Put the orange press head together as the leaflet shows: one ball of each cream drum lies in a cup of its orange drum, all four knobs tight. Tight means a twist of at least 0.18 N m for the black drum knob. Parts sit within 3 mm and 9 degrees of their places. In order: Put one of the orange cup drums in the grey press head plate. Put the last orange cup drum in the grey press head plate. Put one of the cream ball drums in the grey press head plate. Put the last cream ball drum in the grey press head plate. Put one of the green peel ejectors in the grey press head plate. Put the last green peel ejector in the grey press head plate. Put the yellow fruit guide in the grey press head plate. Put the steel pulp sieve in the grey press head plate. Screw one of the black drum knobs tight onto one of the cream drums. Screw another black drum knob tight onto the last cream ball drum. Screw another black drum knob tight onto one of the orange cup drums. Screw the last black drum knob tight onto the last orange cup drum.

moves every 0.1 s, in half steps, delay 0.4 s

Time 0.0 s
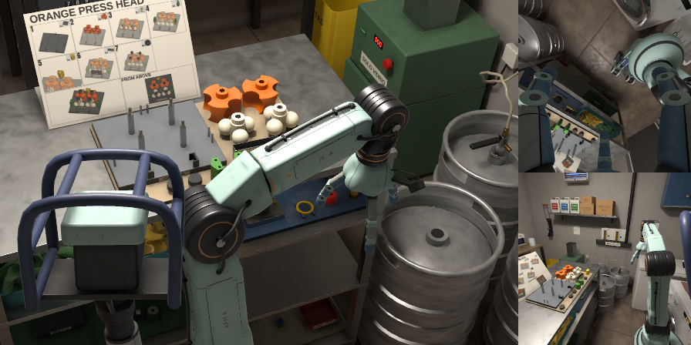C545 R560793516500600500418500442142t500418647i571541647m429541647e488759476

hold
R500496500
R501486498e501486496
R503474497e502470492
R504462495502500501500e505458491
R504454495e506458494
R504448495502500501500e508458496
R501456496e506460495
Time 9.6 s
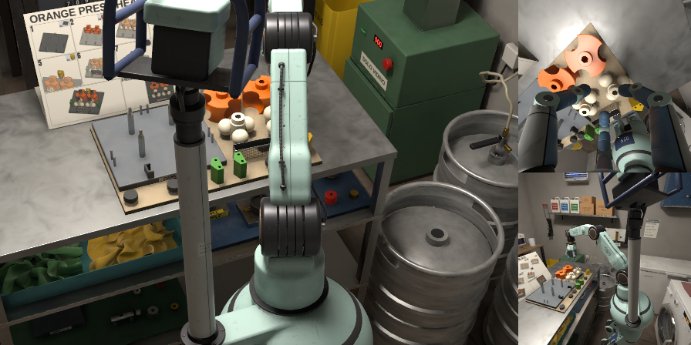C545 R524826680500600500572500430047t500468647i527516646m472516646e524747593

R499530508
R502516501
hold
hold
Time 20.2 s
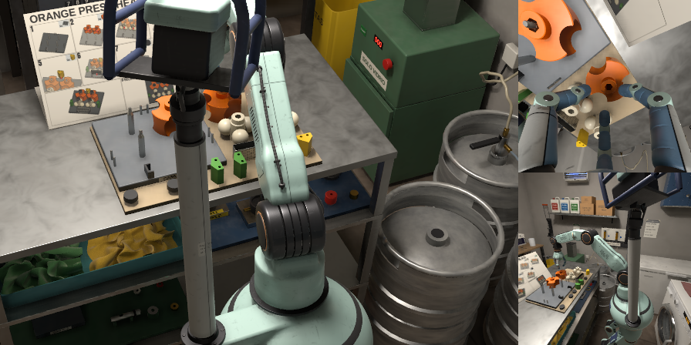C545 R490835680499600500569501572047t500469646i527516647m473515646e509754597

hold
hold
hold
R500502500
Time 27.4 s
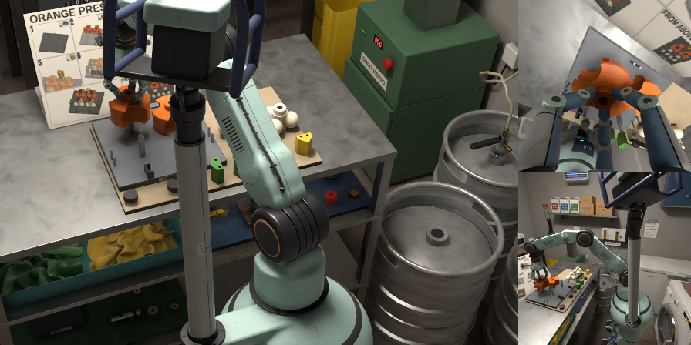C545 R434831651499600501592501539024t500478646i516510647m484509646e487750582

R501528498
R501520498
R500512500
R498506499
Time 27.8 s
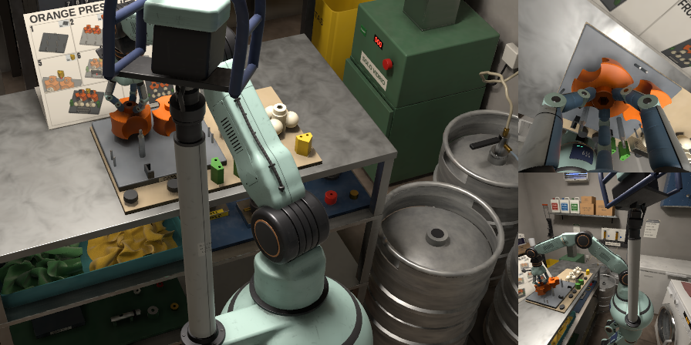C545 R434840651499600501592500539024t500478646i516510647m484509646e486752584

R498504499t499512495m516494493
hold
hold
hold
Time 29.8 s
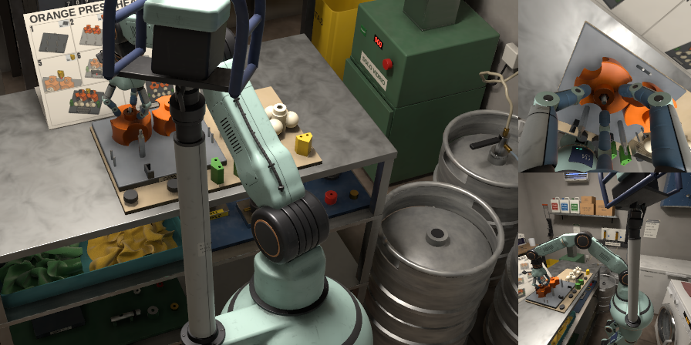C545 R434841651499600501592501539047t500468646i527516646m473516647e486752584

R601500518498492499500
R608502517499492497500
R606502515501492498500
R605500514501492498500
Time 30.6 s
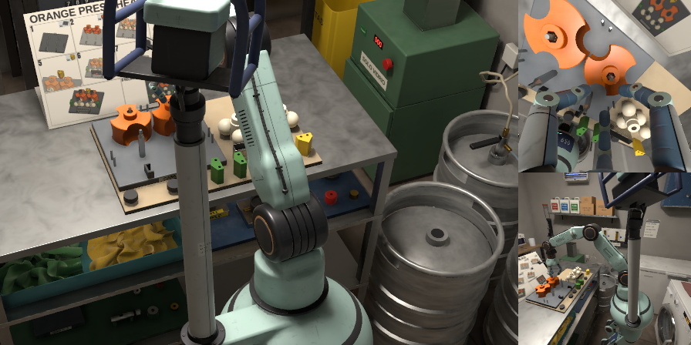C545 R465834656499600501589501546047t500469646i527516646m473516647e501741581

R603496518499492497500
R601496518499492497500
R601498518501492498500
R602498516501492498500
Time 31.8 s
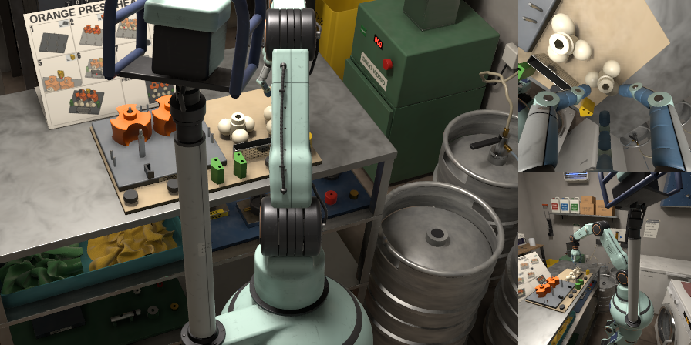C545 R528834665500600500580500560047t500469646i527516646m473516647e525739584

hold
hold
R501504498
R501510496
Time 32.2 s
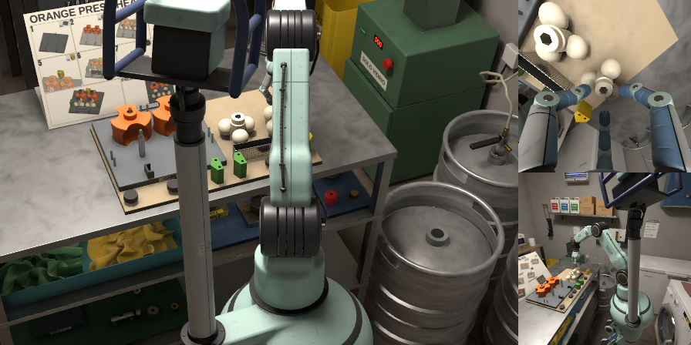C545 R529841666499600500580500560047t500469646i527516646m473516647e525741587

R501520496
R501530496
R501534498
R499532502
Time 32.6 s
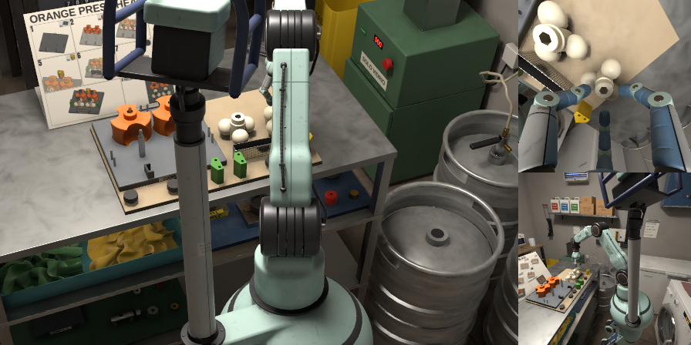C545 R529841665500600500580500560047t500469646i527516646m473516647e525741587

R498524499
R498512499
hold
R500502500
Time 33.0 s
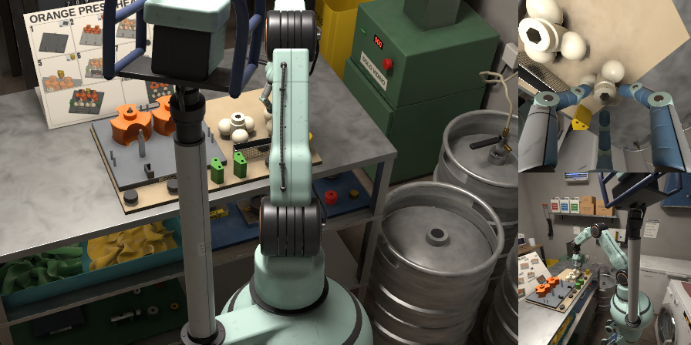C545 R529848665500600500580500560047t500469646i527516646m473516647e525742588

hold
hold
Rt500505500i496498500m504498500
hold
Rt500505500m504497500
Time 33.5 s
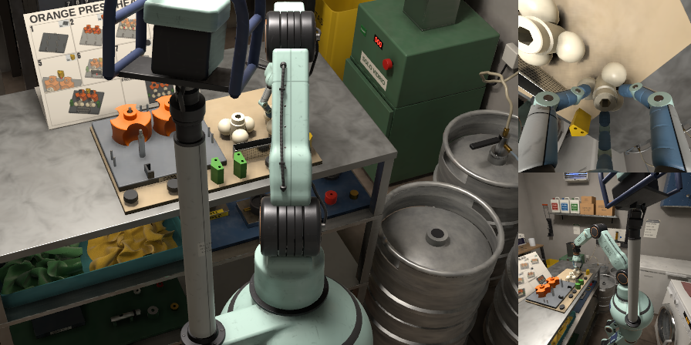C545 R529850665500600500580500560047t500469646i527516646m473516647e525744590

Rt500505500i497498500m504497500
Rt500504500i497498500m504497500
Rt500504500i497498500m504498500
Rt500504500i497498500m505498500
Rt500504500i497498500m504498500
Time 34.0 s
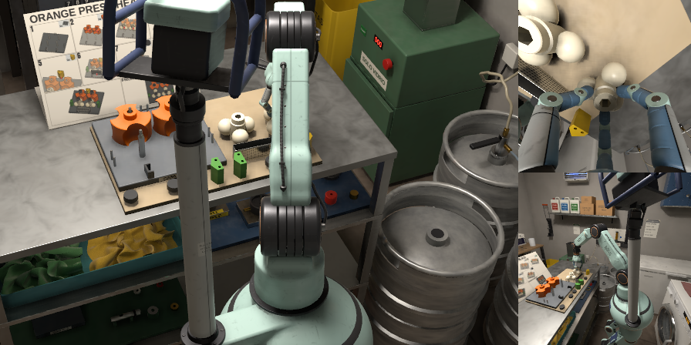C545 R529850665500600500580500560039t500473646i524514646m476514647e525744590

Rt500502500i497498500m504497500
Rt500499500i496498500m500500499
Rt500504499i497498499m505497498
Rt500509497i491495496m511494495
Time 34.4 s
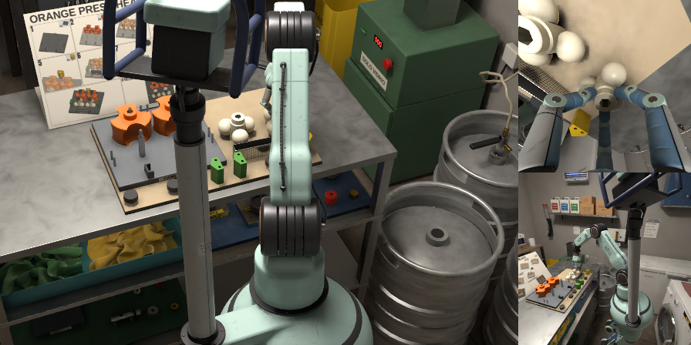C545 R529850665500600500580500560029t500478646i521512646m481511647e525744590

Rt500511496i490494495m513493494
Ri490494495
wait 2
Ri490494495
R500496500
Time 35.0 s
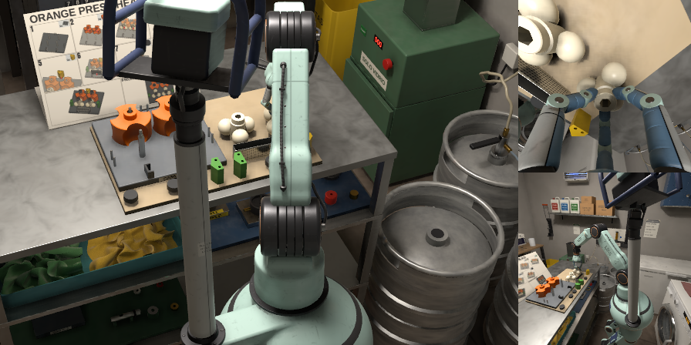C545 R529850665500600500580500560025t500480647i519511646m483510646e525744590

R500488500
R501470498
R501450498
R495432496
R484422491500502500500t500510495i488493494m513491493
R465420485500504500500t500512494i486492493m514490492
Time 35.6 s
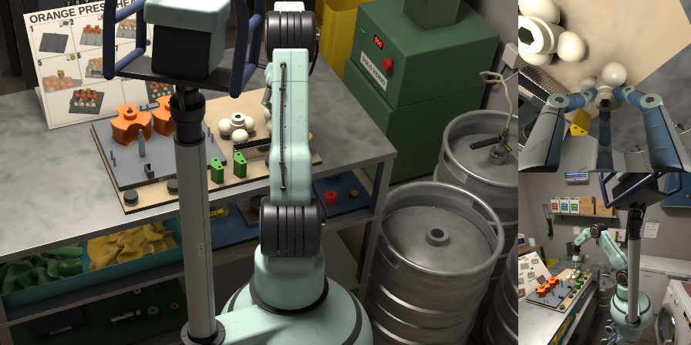C545 R529849665500600500580500560025t500480647i518511646m483510646e525743589

R448424479500506500500t500513494i485491492m516489491
R433430474498508499500
R424438469498510499500
R424460469500510500500
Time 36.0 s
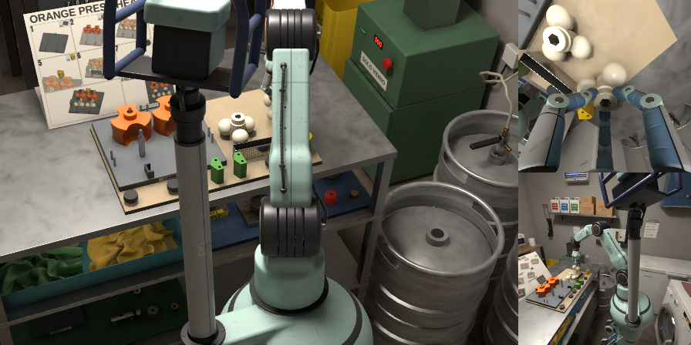C545 R527836664500600501580500560024t500481647i518511646m483510646e525738583

R424480469499510502500
R420492468499510502500
R420496468500508500500
R421500464500508500500
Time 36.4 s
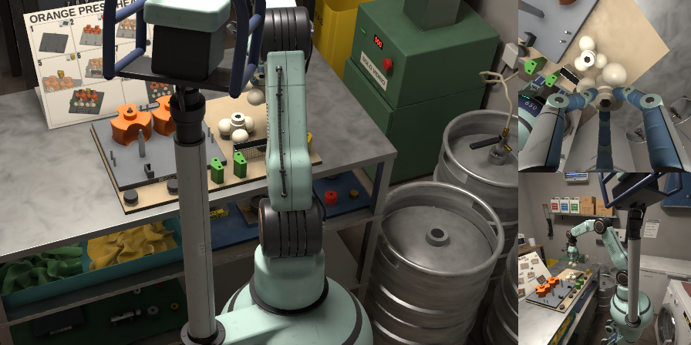C545 R514820658500600501583500555024t500481646i518511646m483510646e520733575

R422500463499510502500
R423500465499510502500
R422502467497510501500
R427500471499508502500
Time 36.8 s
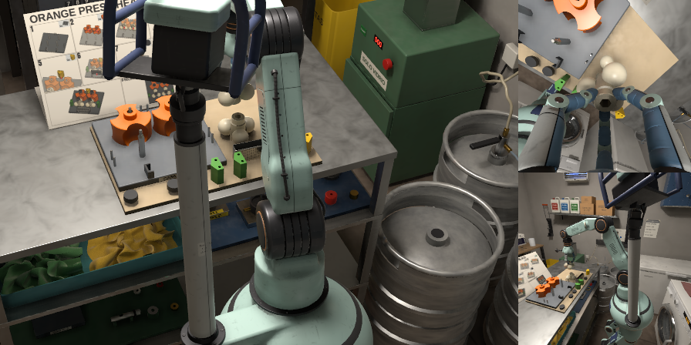C545 R496818651500600501587499549024t500481646i518511646m483510646e515730570

R437498474499508502500
R454498481
R472502489500504500500
R487510496500502500500
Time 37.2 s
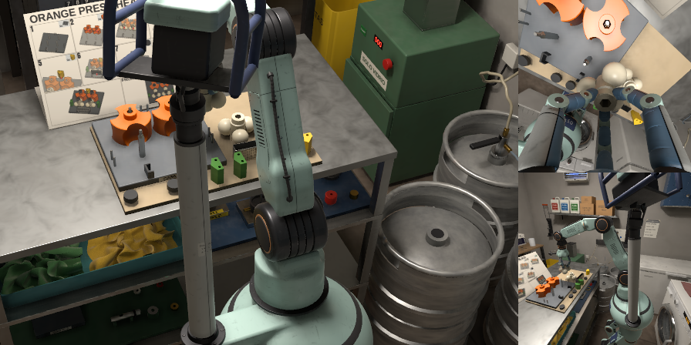C545 R479818643500600500591500542024t500481646i518511646m483510646e510729567

R496518499
R500520500
R500514500
R500508500
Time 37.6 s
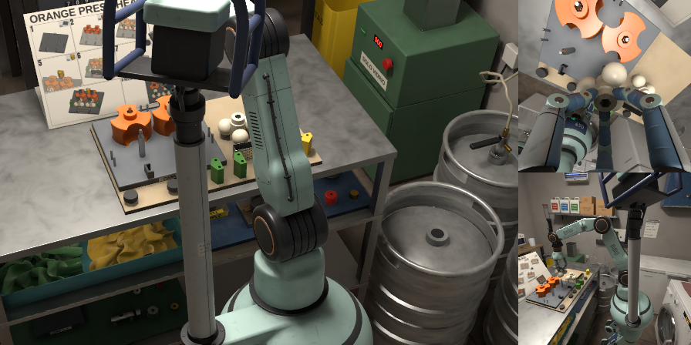C545 R468818639500600501592500538024t500481646i518511646m483510646e507730566

hold
hold
hold
R501500503
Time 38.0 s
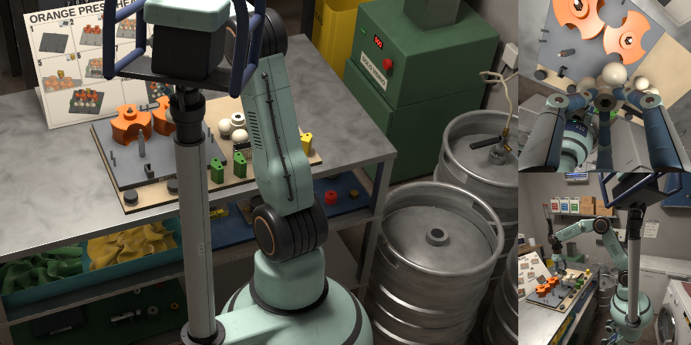C545 R467822639500600500592500538024t500481646i518511646m483510646e506730567

R501504504498500499500
R499510502
R500514500
R500520500
R500524500
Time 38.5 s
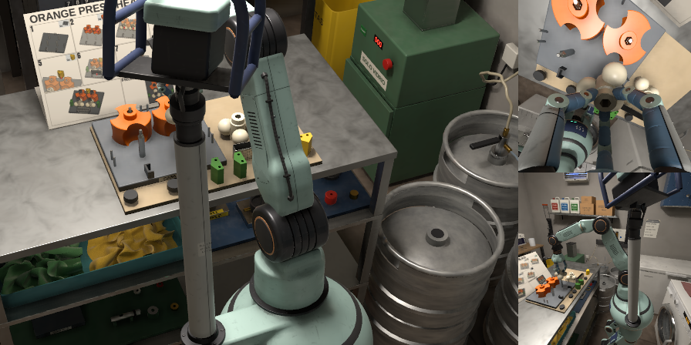C545 R468823639500600500592500538024t500481646i518511646m483510646e506730567

R500532500
R502536501
R500538500
R498540499
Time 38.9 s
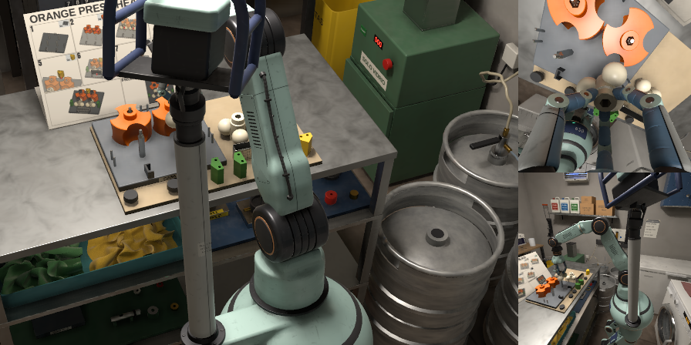C545 R467826640500600500592500538024t500481646i518511646m483510646e506731568

R500542500
R502540501
R502534501
R500528500i485490492m516491492
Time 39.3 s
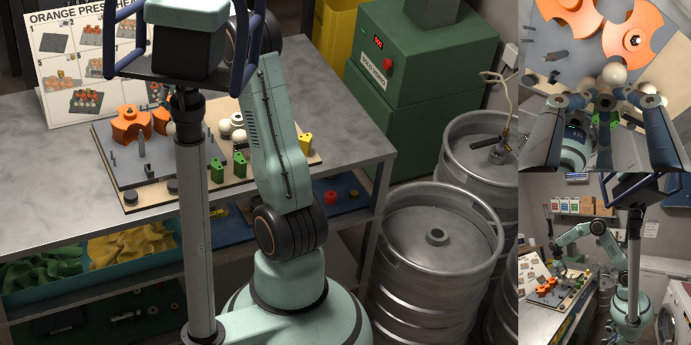C545 R468835640500600499592500538024t500481646i518511646m483510646e504733571

R500520500
R500514500
R500506500
R500504500
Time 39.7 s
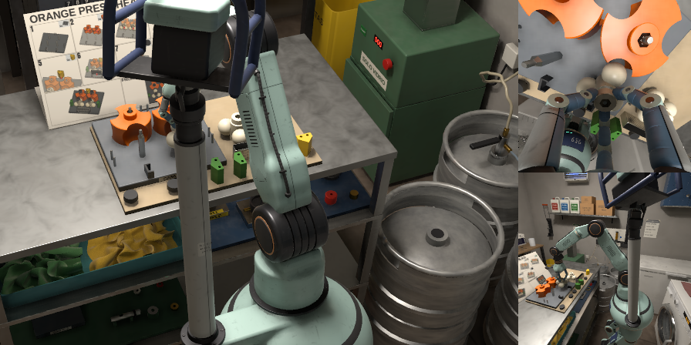C545 R468843640500600499592500538024t500481646i518511646m483510646e503736574

hold
hold
Rt500509496i489493494m512493494
Rt500503498i496497498m504497498
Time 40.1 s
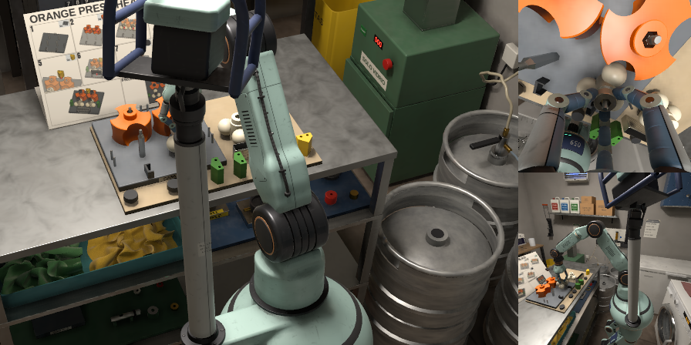C545 R468846640500600500592500538024t500481646i518511646m483510646e502737575

Rt500499500i501501500m499501500
Rt500497500i503502500m497502500
Rt500496500i504503500m496503500
Rt500489500i510506500m490506500
Ri506504500m492504500
Rt500494500
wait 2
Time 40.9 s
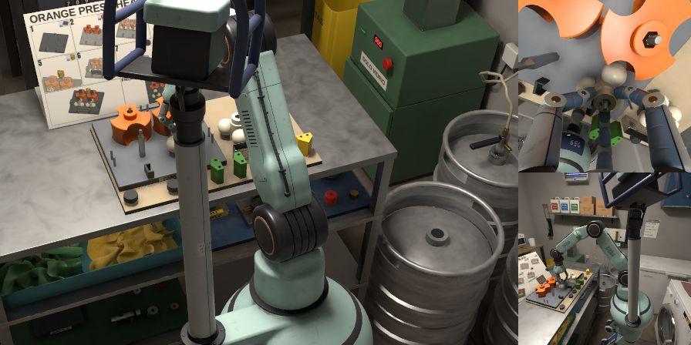C545 R468846640500600500592500538033t500476646i522513646m480512647e502737575

R500498500
R500490500
R500476500
R501454503
R505440506
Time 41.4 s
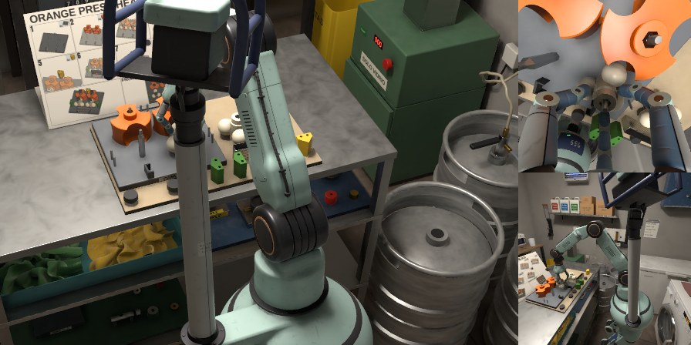C545 R468846640500600500592500538047t500468646i527516646m473516647e502737575

R524452512500504500500
R546476519500508500500
R574492530500510500500
R593498538500512500500
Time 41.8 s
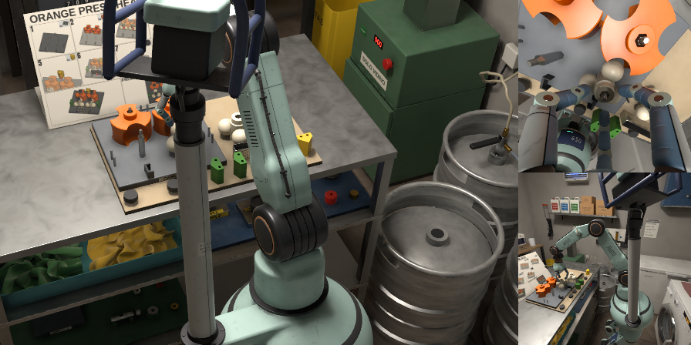C545 R468839640500600500592500538047t500468646i527516646m473516647e503735573

R600500542500514500500
R597502543501514498500
R579508536503512499500
R559516525503508499500
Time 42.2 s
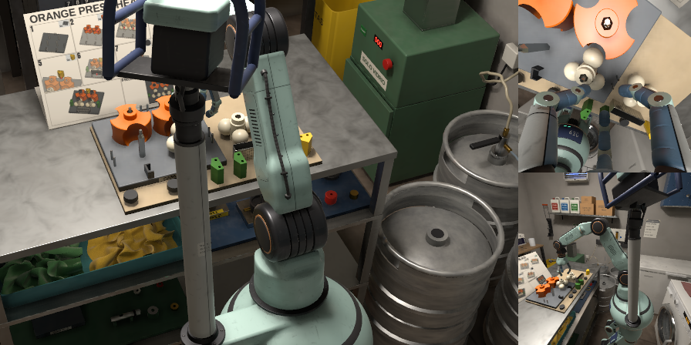C545 R480834645500600500595500533047t500468646i527516646m473516647e508733572

R532524512501504498500
R511530504
R502526501
R500516500
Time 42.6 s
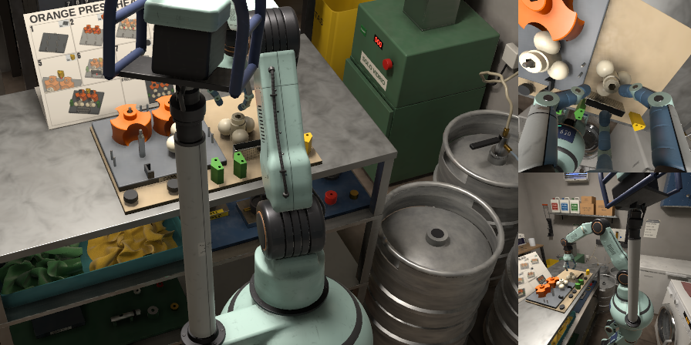C545 R499835653499600500597501523047t500468646i527516646m473516647e514734576

R498506499
hold
hold
hold
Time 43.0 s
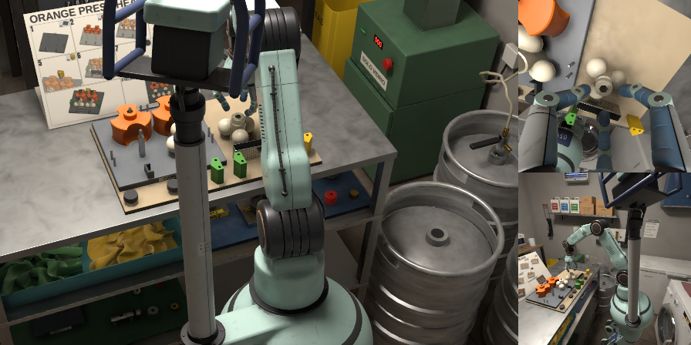C545 R502840655500600500598500522047t500468646i527516646m473516647e515736579

R500504500
R498510499500502500500
R498520499
R498528499
R499532497
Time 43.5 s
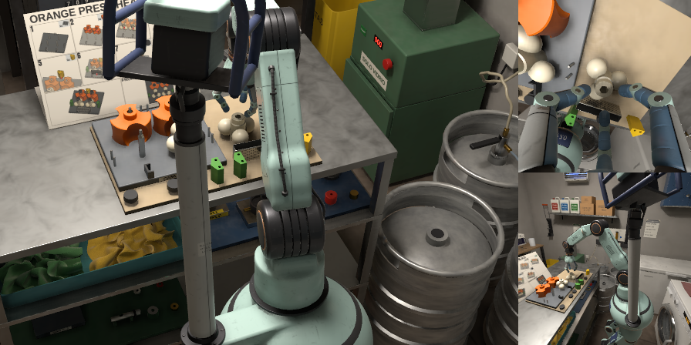C545 R502841654500600501597500522047t500468646i527516646m473516647e515736579

R499530497
R500522500
R499512502
hold
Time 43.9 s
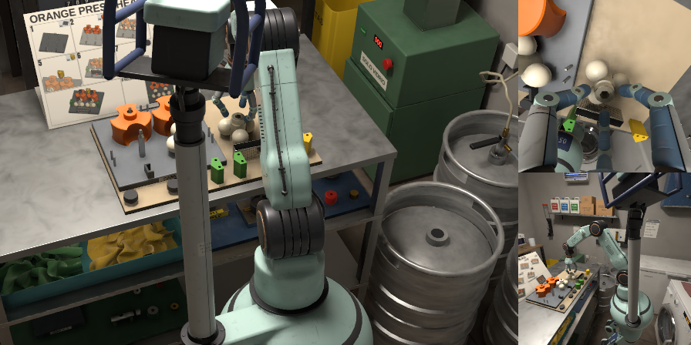C545 R502846654500600500598500521047t500468646i527516646m473516647e515737581

hold
hold
Rt500505500i497498500m504498500
hold
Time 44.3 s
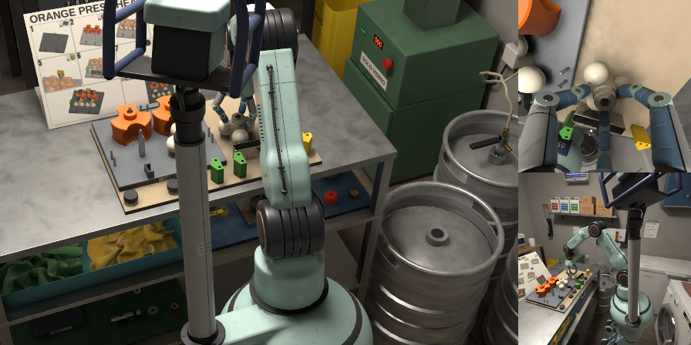C545 R502850654500600500598500521047t500468646i527516646m473516647e514739583

Rt500505500i497498500m504498500
Rt500505500i497498500m504498500
Rt500505500i497498500m504498500
Rt500505500i497498500m504498500
Rt500505500i497498500m504498500
Rt500505500i497498500m504497500
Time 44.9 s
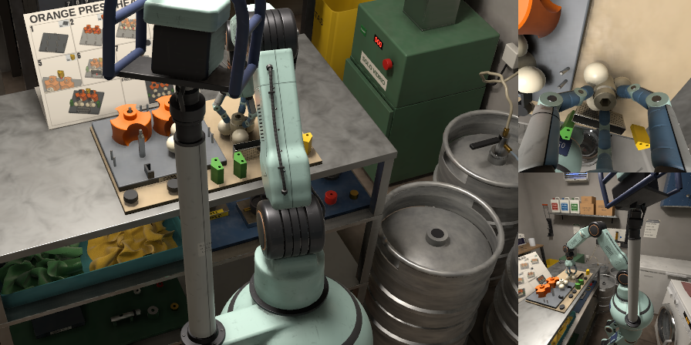C545 R502850654500600500598500521039t500473646i524514646m476514647e514739583

Rt500499500i497498500m504497500
Rt500499500i497498501m500500499
Rt500503499i498499500m503498499
R500502500t500509497i492496496m510495495
